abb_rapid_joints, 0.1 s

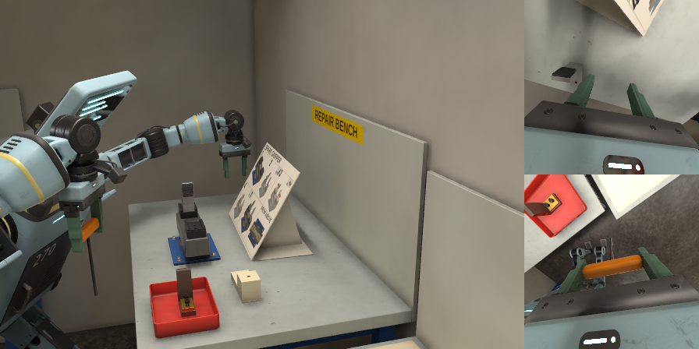R joints 153 58 -82 114 -57 114 -121, 380 -283 1143, 0 1 -100, 10 -100 -1, 89. L joints 146 76 -106 53 -91 102 100, 437 716 990, -1 1 -100, -83 -55 0, 60. Torso joints 364. Base. Camera 913 -1184 1546, -18 94 -28, 98 19 -2
T_ROB_R: MoveAbsJ [153.4,58.1,-82.0,113.6,-56.9,114.0,-121.5], vmax, fine, tool0;
T_ROB_R: g_MoveTo 89.3;
T_ROB_L: MoveAbsJ [146.5,75.8,-105.7,53.5,-91.5,102.0,100.1], vmax, fine, tool0;
T_ROB_L: g_MoveTo 59.8;
Set_torso [364.1];
Set_base [0.0,0.0,0.0];

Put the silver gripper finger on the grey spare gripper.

T_ROB_R: g_MoveTo 79.4;
T_ROB_L: MoveAbsJ [145.0,74.9,-105.8,50.1,-91.5,100.4,101.0], vmax, fine, tool0;
